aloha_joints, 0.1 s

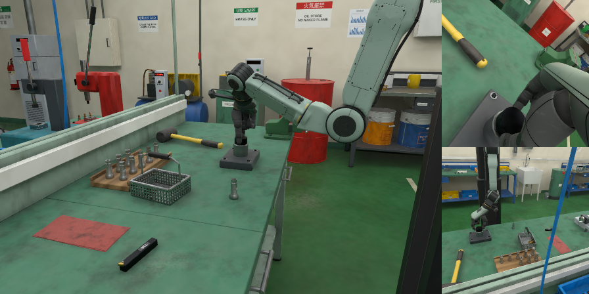R joints 12 7 108 -37 -102 63, 505 -210 920, 0 0 -100, 5 -100 0, 25, tips 20 26 148, 20 87 149, 8 52 85, -13 48 75. Torso joints 723. Camera 256 888 1235, 27 -91 -30, -96 -28 0
[0.214, 0.117, 1.893, -0.640, -1.772, 1.100, 0.21, 0.020, 0.026, 0.148, 0.020, 0.087, 0.149, 0.008, 0.052, 0.085, -0.013, 0.048, 0.075, 0.723]

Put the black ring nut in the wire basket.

[0.255, 0.057, 1.967, -0.547, -1.640, 0.886, 0.08, 0.022, 0.046, 0.144, 0.023, 0.066, 0.145, 0.008, 0.052, 0.081, -0.013, 0.048, 0.073, 0.723]
